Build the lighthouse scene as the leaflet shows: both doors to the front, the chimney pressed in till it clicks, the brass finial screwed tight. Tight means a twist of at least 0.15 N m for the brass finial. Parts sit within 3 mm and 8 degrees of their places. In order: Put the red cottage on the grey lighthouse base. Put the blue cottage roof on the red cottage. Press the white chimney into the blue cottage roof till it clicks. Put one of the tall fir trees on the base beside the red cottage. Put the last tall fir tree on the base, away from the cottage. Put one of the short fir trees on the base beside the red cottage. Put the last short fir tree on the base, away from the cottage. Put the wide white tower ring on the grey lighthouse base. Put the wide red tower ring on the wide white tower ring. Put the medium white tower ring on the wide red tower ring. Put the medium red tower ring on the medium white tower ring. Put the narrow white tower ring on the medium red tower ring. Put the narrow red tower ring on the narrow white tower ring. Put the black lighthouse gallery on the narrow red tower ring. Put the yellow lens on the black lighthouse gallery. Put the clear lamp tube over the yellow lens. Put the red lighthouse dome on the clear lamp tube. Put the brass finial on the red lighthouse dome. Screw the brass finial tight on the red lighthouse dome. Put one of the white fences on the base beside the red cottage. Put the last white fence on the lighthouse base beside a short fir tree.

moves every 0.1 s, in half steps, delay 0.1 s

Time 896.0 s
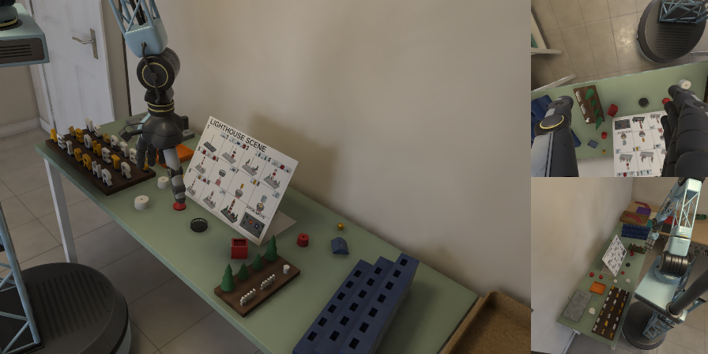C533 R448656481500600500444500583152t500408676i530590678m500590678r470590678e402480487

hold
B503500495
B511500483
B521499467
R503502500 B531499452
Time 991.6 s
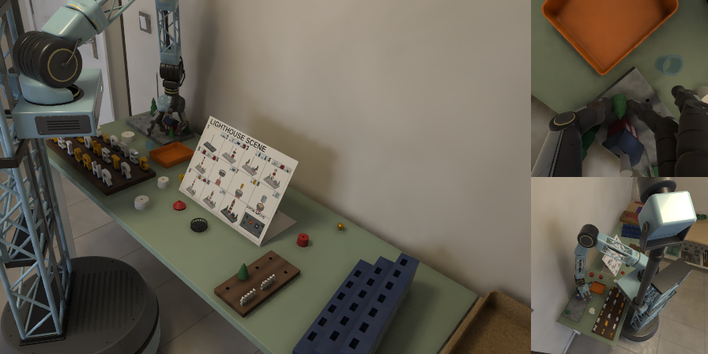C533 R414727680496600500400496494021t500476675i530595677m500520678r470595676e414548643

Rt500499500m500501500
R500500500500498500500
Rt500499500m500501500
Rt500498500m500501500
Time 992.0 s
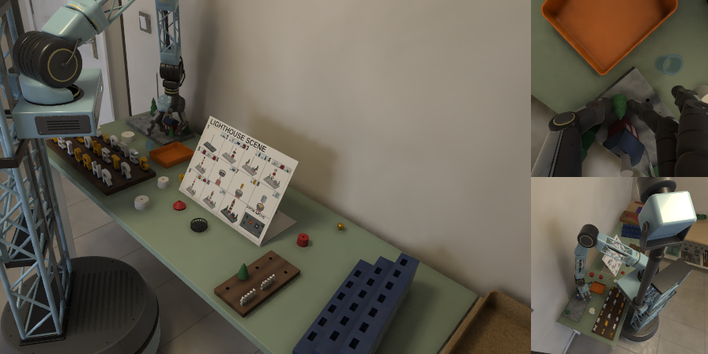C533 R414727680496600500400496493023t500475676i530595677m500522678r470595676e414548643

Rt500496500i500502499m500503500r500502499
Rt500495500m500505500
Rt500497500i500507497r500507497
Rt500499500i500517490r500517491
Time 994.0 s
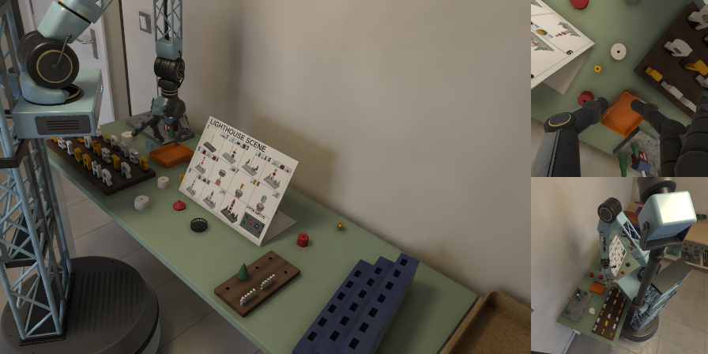C533 R425702613496600501401496515038t500469676i530624657m500530678r470625657e423517600

R544494401500512500500
R545498408500510500500
R546500413500510497500
R544500417500508497500
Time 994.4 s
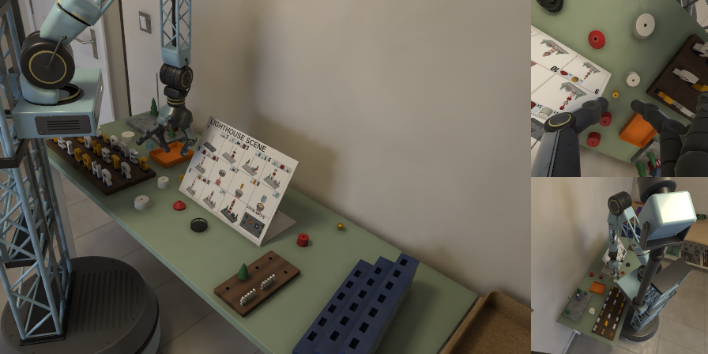C533 R436700589496600502403496524038t500469676i530624657m500530678r470625657e433516577

R541500422502508499500
R542500424502508499500
R542502424502508499500
R541502428502506499500e512506410
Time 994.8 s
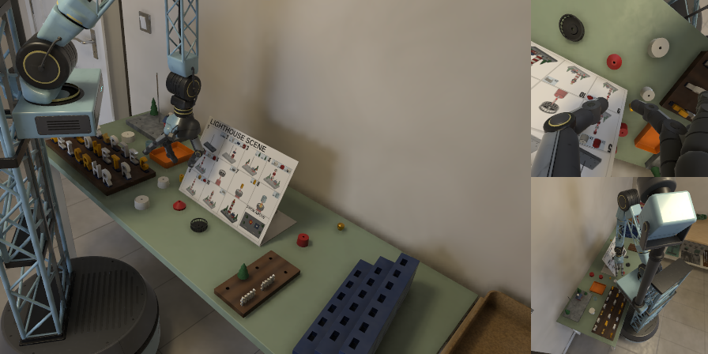C533 R445700573497600503405496530038t500469676i530624657m500530678r470625657e438516558

R541504428504506499500e508508408
R541504425504508499500e504510410
R542504426503508497500e501510406
R541502428503506497500e497510405
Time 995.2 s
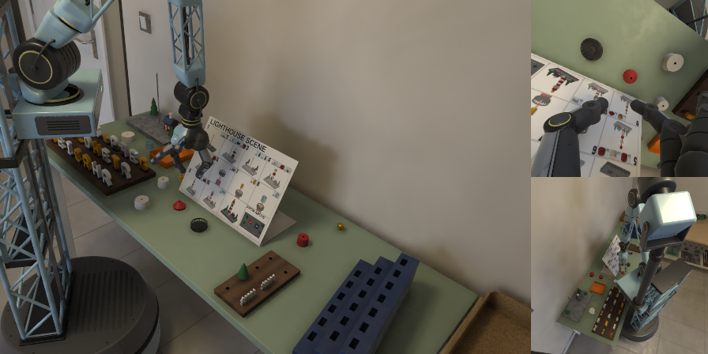C533 R454701558498600506406496535038t500469676i530624657m500530678r470625657e439518538

R542502429503506497500e491512407
R541500428503508497500e485514407
R542500426503510497500e483516407
R545500424503510497500e480518406
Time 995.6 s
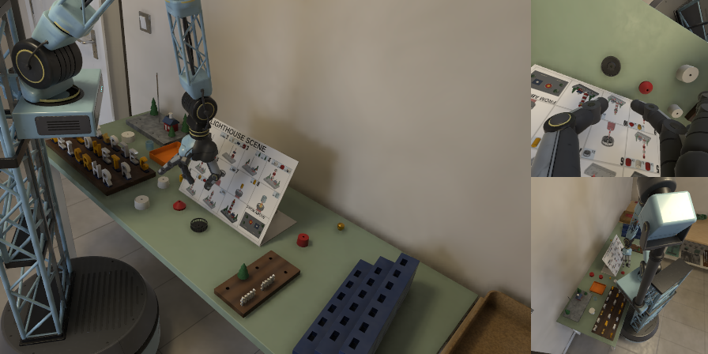C533 R463701543500600508408496539038t500469676i530624657m500530678r470625657e437521518

R547500420504508499500e475520407
R549498413504508499500e470524404
R551498403505510496500
R554500395505512496500
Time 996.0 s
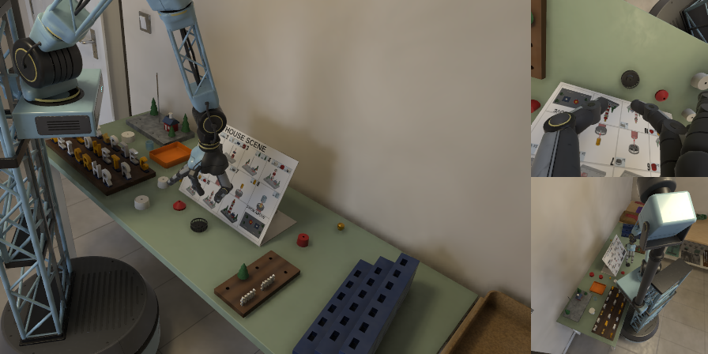C533 R474701526501599511411496545038t500469676i530624657m500530678r470625657e431526497

R558502389505512496500
R561508387505512496500
R562512388503512495500
R560520389502510496500
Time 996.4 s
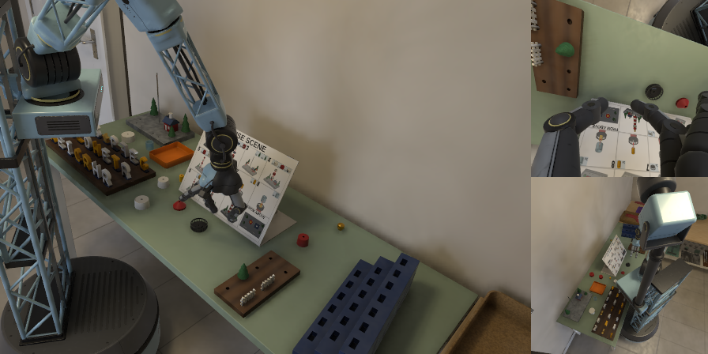C533 R486702502504599514415496552038t500469676i530624657m500530678r470625657e425536478

R560526392502510496500
R551534406503508497500
R540540423502506496500
R525540452500504497500
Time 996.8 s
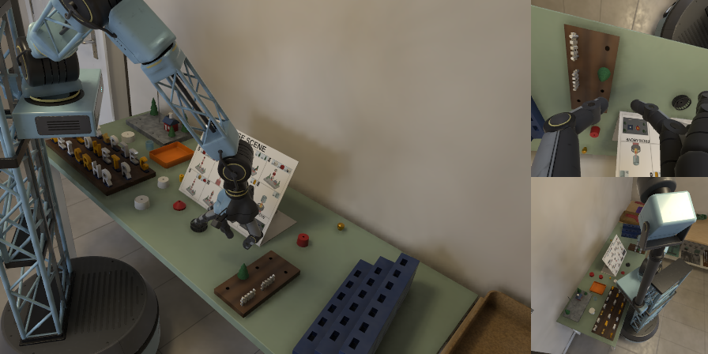C533 R499708482506598517418496557038t500469676i530624657m500530678r470625657e423550465

R513536475
R505524490
hold
hold
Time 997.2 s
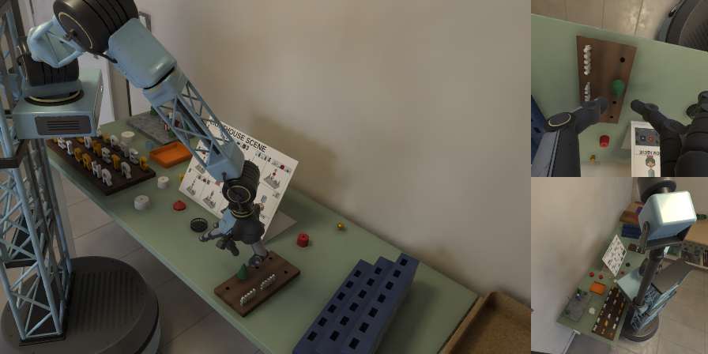C533 R501715476507598517419496558038t500469676i530624657m500530678r470625657e425555463

hold
hold
hold
R500498503
hold
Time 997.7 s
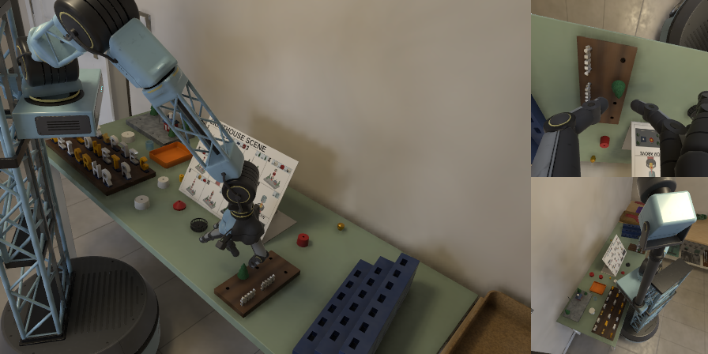C533 R501714476507598516419497558038t500469676i530624657m500530678r470625657e425555463

hold
hold
R498518501
R498538501
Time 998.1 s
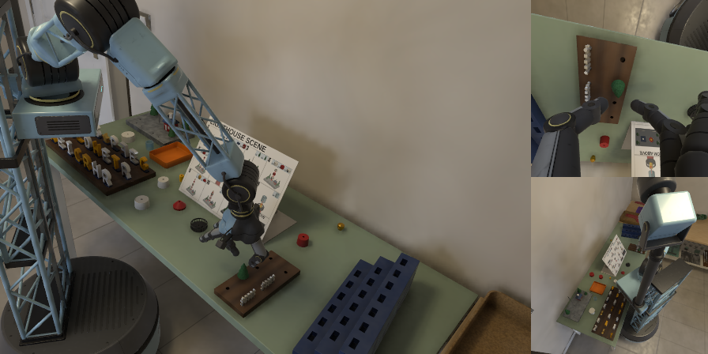C533 R501714477507598516419497558038t500469676i530624657m500530678r470625657e426555463

R500552503
R501554502
R500546500
R500534500t500502500m500498500
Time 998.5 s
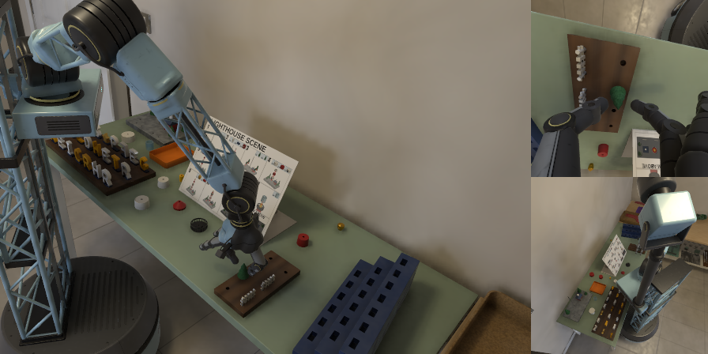C533 R501725477507598516419496558038t500469676i530624657m500530678r470625657e430563462

R500518500t500505500m500495500e511508504
R500508500e508502506
Rt500505500m500495500
Rt500505500m500495500
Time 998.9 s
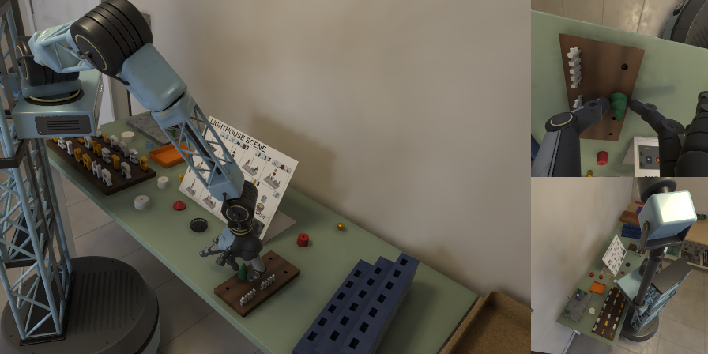C533 R501729477507598516419497558030t500473676i530624657m500525678r470625657e431565462

Rt500505500m500495500
R498500501t500505500m500495500
Rt500501500m500497499
Rt500503498i500496503m500493497r500496503
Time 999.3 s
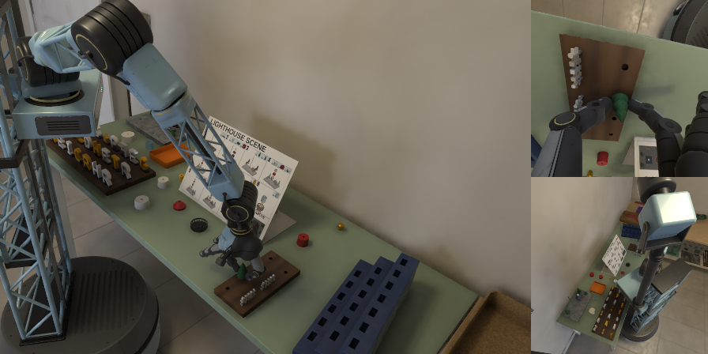C533 R501729477507598516419497558023t500476676i530624657m500522679r470625657e431565462

R500498500t500505498i500493506m500490496r500493506
R498482501i500493506m500492497r500493506
R497464505t500506498i500492506m500492497r500492506
R487450522i500492506m500492498r500492506
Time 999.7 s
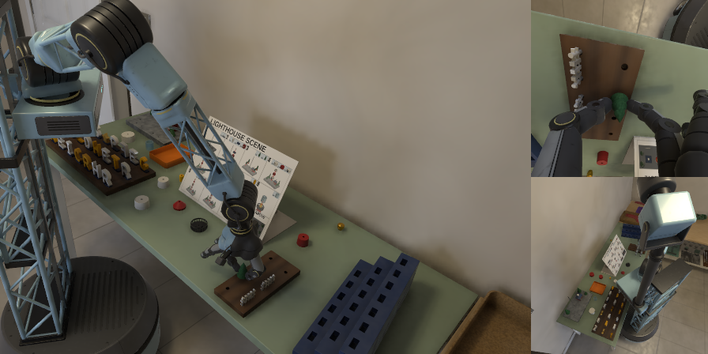C533 R501726477507598516419497558021t500476676i530618663m500521677r470618662e430562463

R477448544i500492506r500492506
R461454574i500492505r500492505
R449462597498500501500i500492505r500492505
R441472609i500492505r500492505
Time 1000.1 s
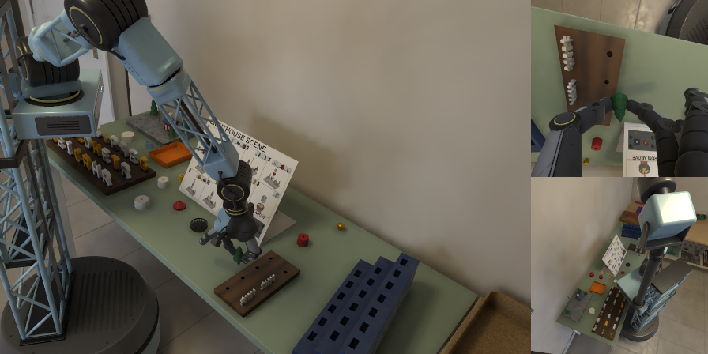C533 R496717486508598516419497558021t500476676i530610669m500520678r470610668e428552468

R444478612i500492505r500492505
R442484611500500503500i500493504r500492504
R441488612498500504500i500496502
R444490612498500504500
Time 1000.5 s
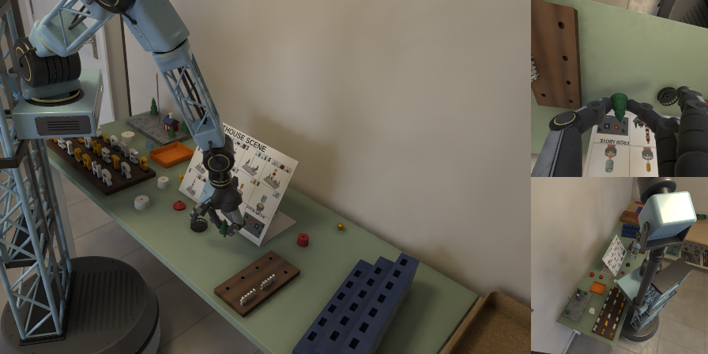C533 R482712511507599514419497559021t500476675i530599675m500520678r470599675e435536490

R447490607498500504500i500499500r500497501
R451492593497500503500e532472592
R457494582497500503500i500498501e528478587
R460496577498500504500i500497501e526482591
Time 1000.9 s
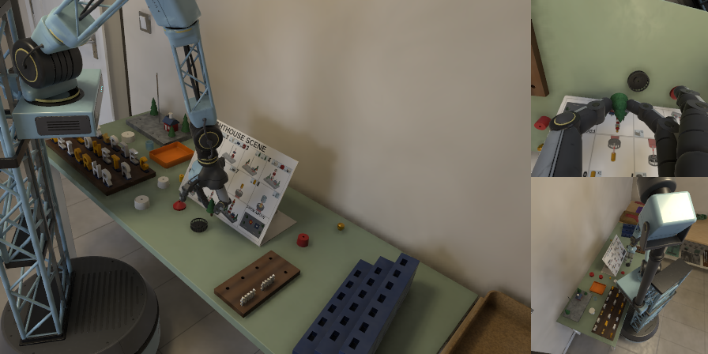C533 R471710532506599512419498559021t500476675i530598675m500520678r470595676e442529511

R461496574498500504500
R462496572497500503500
R464494571497500503500
R465494573495498504500
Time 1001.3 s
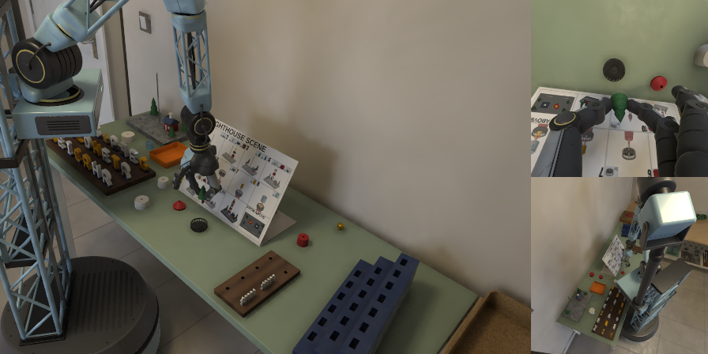C533 R463710547504599511420497559021t500476675i530595676m500520678r470595676e445526532

R462494572
R463494574497500503500
R461494574495500504500
R460494577
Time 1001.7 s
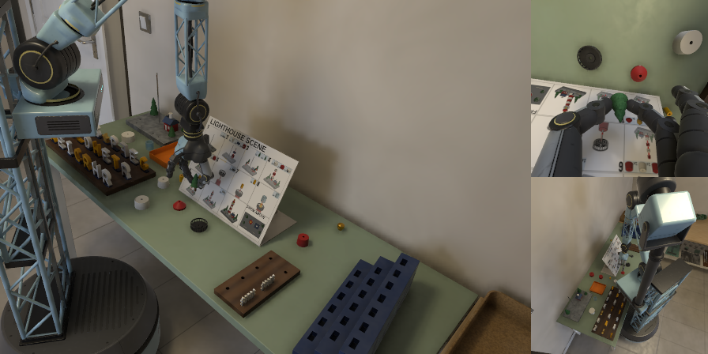C533 R454708562502600508420497559021t500476675i530595676m500520678r470595676e445523554

R456494580497500503500
R454492582
R454492587
R455494592500498503500
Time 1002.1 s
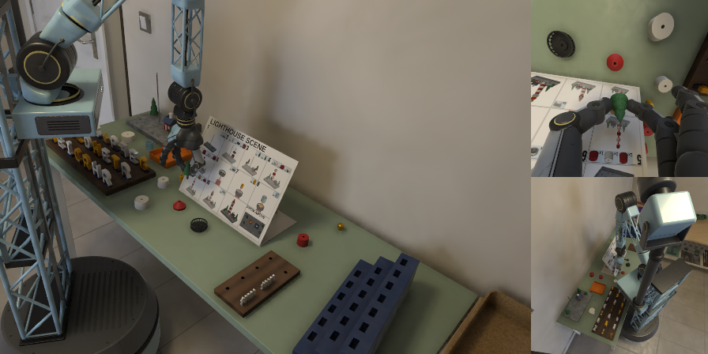C533 R446707577501600506420497559021t500476675i530595676m500520678r470595676e442522570

R452494594
R451494596
R446494600500500500500
R443494602
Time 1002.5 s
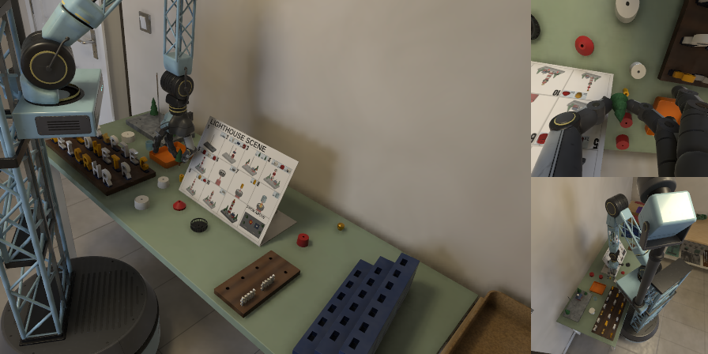C533 R435706599500600506419497559021t500476675i530595676m500520678r470595676e431520594

R442494604
R443494605504500499500
R443494608
R444496609506498498500
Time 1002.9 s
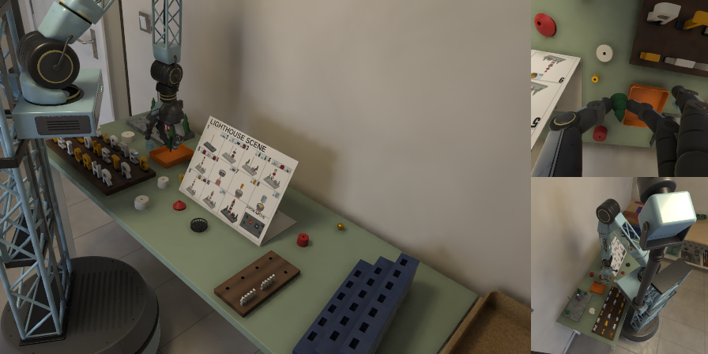C533 R422704621501600507420497559021t500476675i530595676m500520678r470595676e417519611

R442500611505498496500
R441502609505500496500
R442502611506500498500
R442502611507500496500
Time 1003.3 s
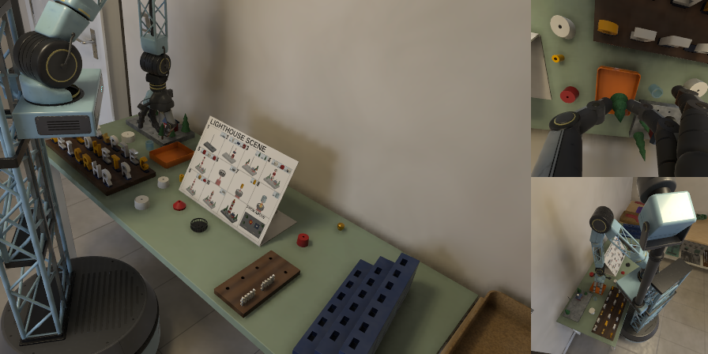C533 R409704644503599510419497559021t500476675i530595676m500520678r470595676e400521626

R441506612507500496500
R437508613505500496500
R438510615505500496500
R439508613505500496500
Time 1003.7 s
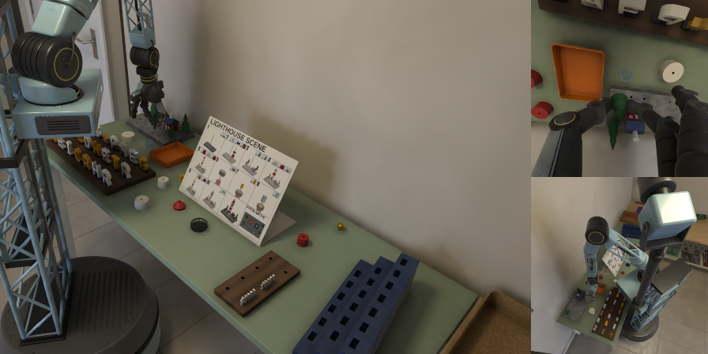C533 R396706668506599513419497559021t500476675i530595676m500520678r470595676e382525638

R438508615
R438512615504500499500
R441516615
R444522615
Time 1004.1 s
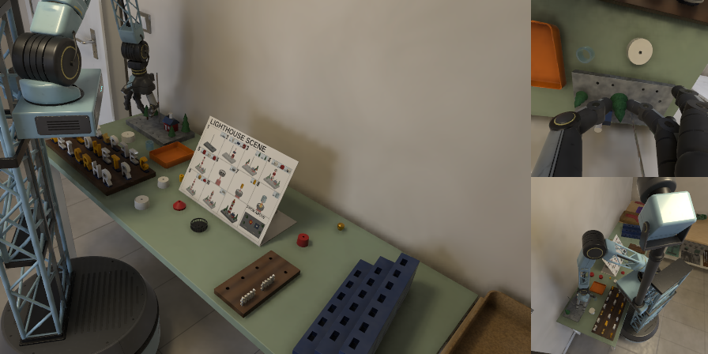C533 R383708692507599515420496559021t500477675i530595676m500520678r470595676e366531647

R444526615502498499500e423554548
R449534600e431558546
R457540579e455558539
R479540550e479548531
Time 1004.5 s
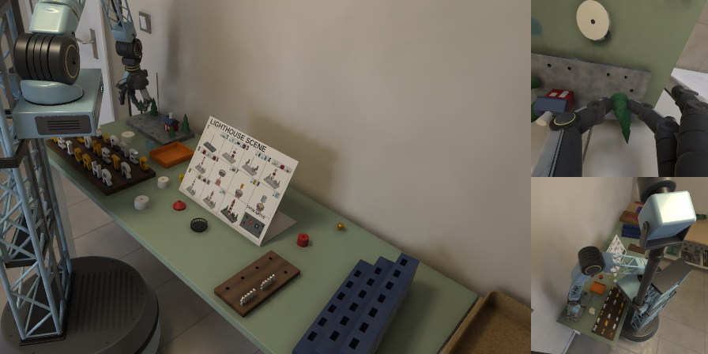C533 R371715714507599515419497559021t500477675i530595676m500520678r470595676e353543657

R493536525e493536522
R495524507e502520511
Re504508505
hold
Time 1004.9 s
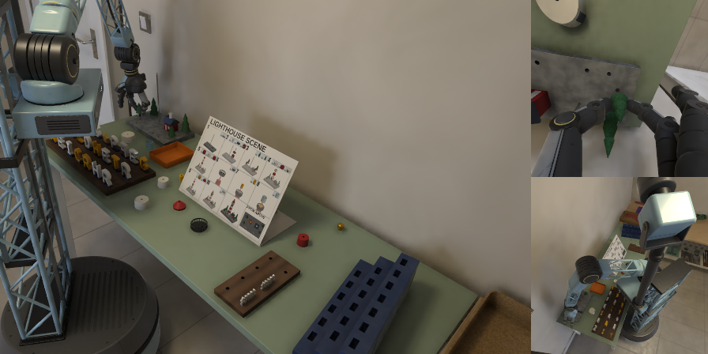C533 R369721720507599515419497559021t500477675i530595676m500520678r470595676e352549660

hold
R502500499
hold
hold
R502498499
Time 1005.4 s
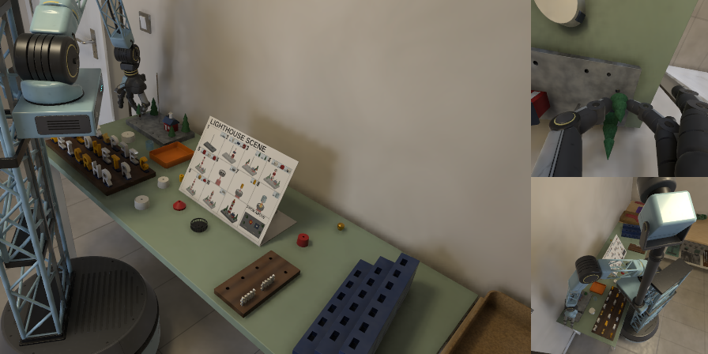C533 R369721719507598516419496559021t500477675i530595676m500520678r470595676e352549660

hold
R502500499
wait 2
R500506497503500500500
R502514496504500502500
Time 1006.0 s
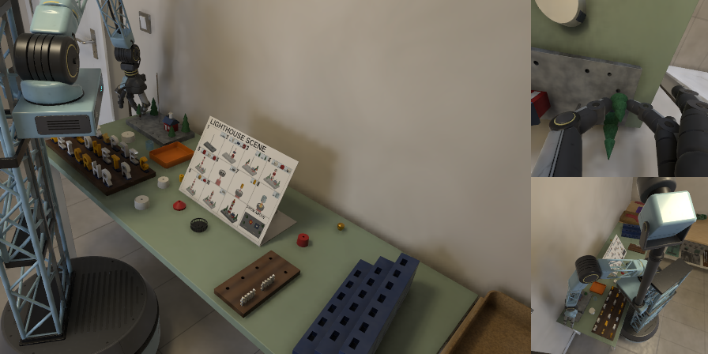C533 R369721719507598516419496559021t500477675i530595676m500520678r470595676e352549660

R502518496504500502500
R502518499
R500518500
R502518499
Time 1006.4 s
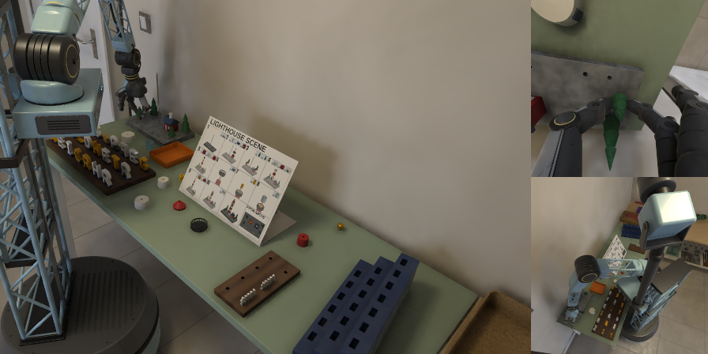C533 R369726719507598518419494558021t500477675i530595676m500520678r470595676e355551661

R502512499
hold
hold
hold
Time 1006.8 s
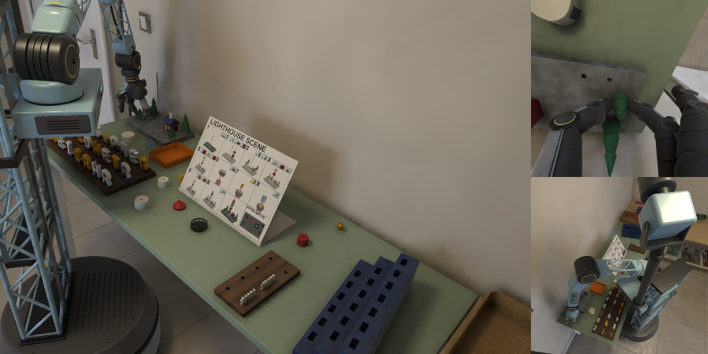C533 R370727719507598518419494558020t500477675i530595676m500520678r470595676e355552662

R502502499500502500500t500503499m500496499
Rt500499500m500499500
Rm500501500
R499500498500498500500t500499500
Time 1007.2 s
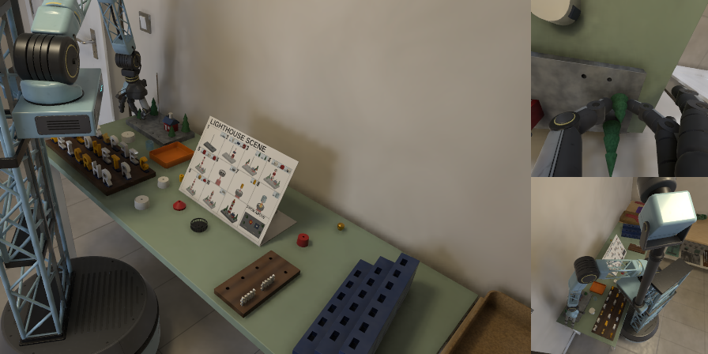C533 R370727719507598518420494559022t500476675i530595676m500521678r470595676e355552662

Rt500499500m500501500
Rt500498500m500501500
Rt500496500m500504500
Rt500495500
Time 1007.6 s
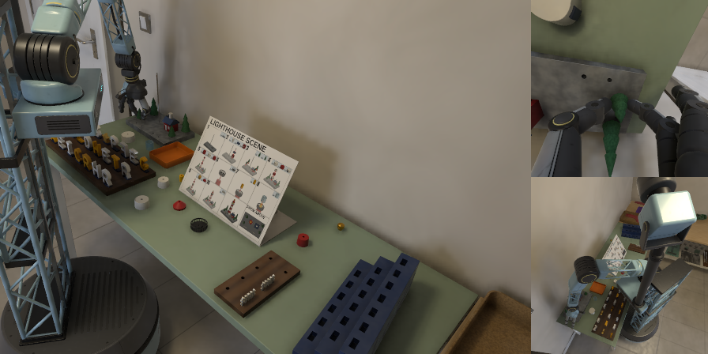C533 R370727719506598519419494558026t500474675i530595676m500523678r470595676e355552662

R502500499t500497500i500507497r500507497
Ri500517491m500502500r500518490
R500496500i500517491r500520488
R499478498500502500500i500516490r500518488
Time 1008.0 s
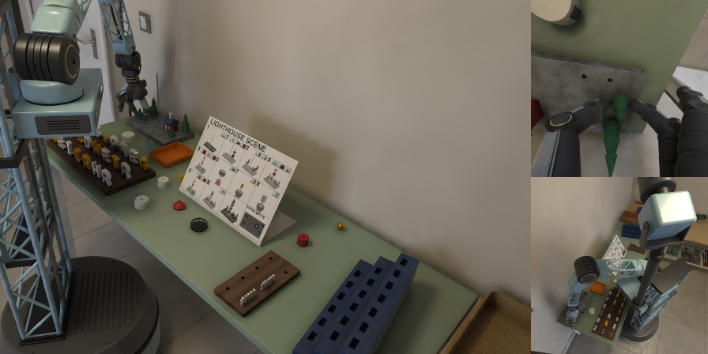C533 R370727719506598519419494558032t500471675i530608669m500527678r470609668e355552662

R499460493502506499500i500513490r500513491
R493450480506520495500i500510492r500509493
R485452468509534492500i500508493r500505495
R485468473508528493500r500502498
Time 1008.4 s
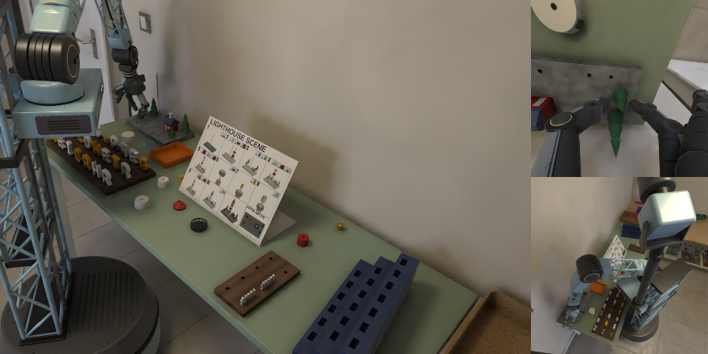C533 R368718715512597521428494569033t500471675i530622660m500527678r470621660e346544657

R494486487r500505496e470488489
Rr500505496e499498498
Ri500501499
hold
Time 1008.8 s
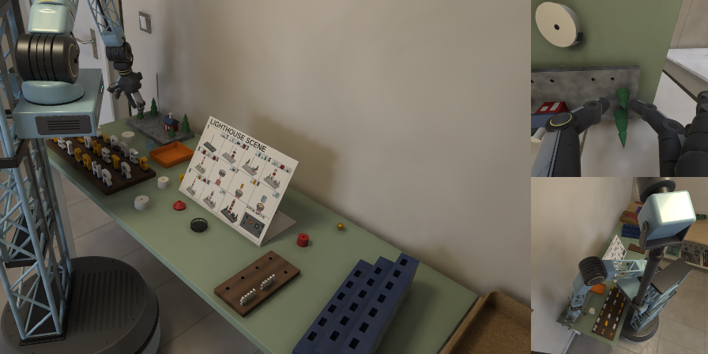C533 R368716714514597522431494572033t500471675i530624657m500527678r470624657e343543656

Re506500500
R503500500500502500500
hold
Re510498499
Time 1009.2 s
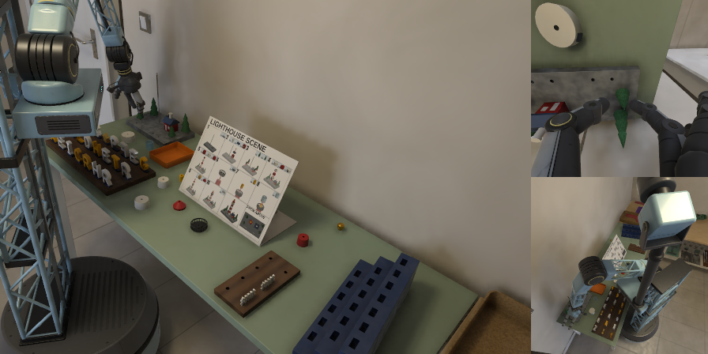C533 R368716714514597522432494573033t500471675i530625657m500527678r470623658e344543656

hold
hold
Re507498499
hold
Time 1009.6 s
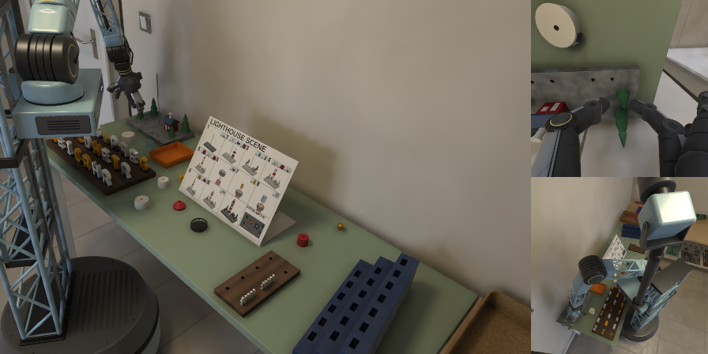C533 R368716714514597522432494573033t500471675i530625657m500527678r470623658e345542656

Re510498499
hold
Re510498499
hold
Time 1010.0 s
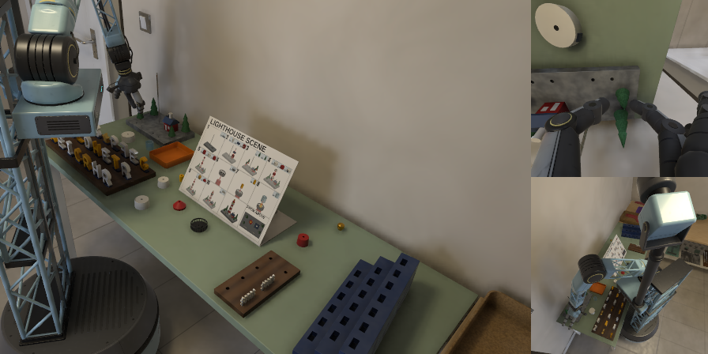C533 R368716714514597522432494573033t500471675i530625657m500527678r470623658e347542656

Re511498501
hold
Re513498500
hold
